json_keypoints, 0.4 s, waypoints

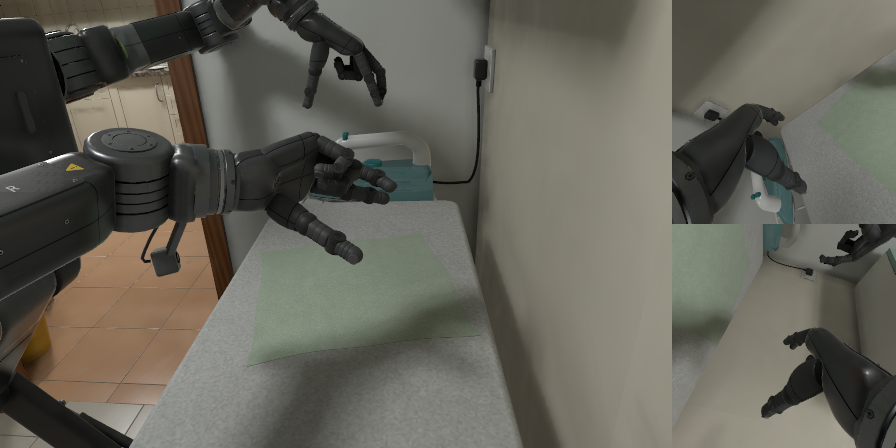R 537 -89 1058, 91 -14 -39, 20 97 13, 96, tips 15 -12 123, 23 106 124, 6 106 125, -10 41 67, -22 39 60. L 474 271 1111, 0 0 -100, -100 0 0, 96, tips 15 12 123, 23 -106 124, 6 -106 125, -10 -40 66, -21 -39 60. Camera 575 -519 1254, -15 90 -42, 99 13 -7
{"right": {"points": [427.2, -71.9, 1104.0, 524.8, -144.8, 1050.0, 548.3, -32.2, 1065.2], "thumb": [15.1, -12.3, 123.0], "index": [23.3, 105.5, 124.3], "middle": [6.2, 106.3, 125.3], "ring": [-9.7, 40.7, 66.7], "little": [-21.7, 39.2, 60.1]}, "left": {"points": [473.9, 270.6, 1230.7, 415.6, 270.5, 1110.8, 531.6, 270.5, 1110.5], "thumb": [15.1, 12.3, 123.0], "index": [23.2, -105.5, 124.3], "middle": [5.9, -106.2, 125.3], "ring": [-9.8, -40.2, 66.5], "little": [-21.4, -39.4, 59.9]}}

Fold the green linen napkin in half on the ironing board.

{"right": {"points": [421.1, -68.7, 1098.6, 453.2, -128.4, 983.9, 522.8, -41.7, 1016.8], "thumb": [14.9, -12.0, 123.1], "index": [23.1, 105.6, 124.3], "middle": [5.9, 106.3, 125.3], "ring": [-9.8, 40.7, 66.5], "little": [-21.3, 39.9, 60.8]}, "left": {"points": [473.9, 270.1, 1231.2, 415.7, 270.0, 1111.3, 531.7, 270.0, 1111.2], "thumb": [15.1, 12.0, 123.1], "index": [23.1, -105.7, 124.2], "middle": [6.0, -106.2, 125.3], "ring": [-9.8, -40.5, 66.6], "little": [-21.3, -39.9, 60.8]}}
